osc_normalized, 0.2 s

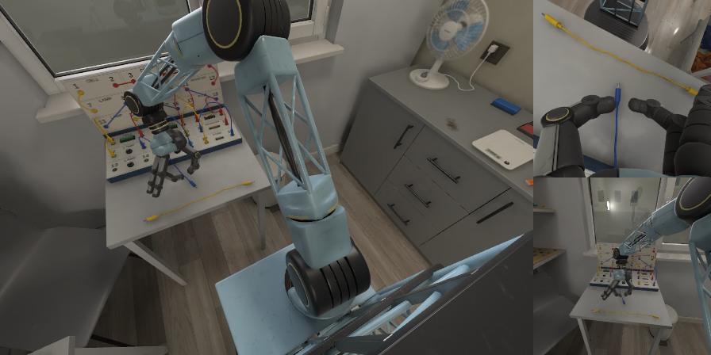R 576 206 51, -50 -9 -86, -34 94 10, 19, tips 0 -22 158, 30 123 158, 0 20 160, -30 125 157. Base. Camera 6 170 693, 53 -27 -80, -46 -89 0

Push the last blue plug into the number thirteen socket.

[-0.003, -0.019, -0.095, 0.000, 0.001, 0.014, 0.76, 0.000, 0.000, 0.000, 0.000, 0.000, 0.000, 0.000, 0.000, 0.000, 0.000, 0.000, 0.000, 0.000, 0.000, 0.000]
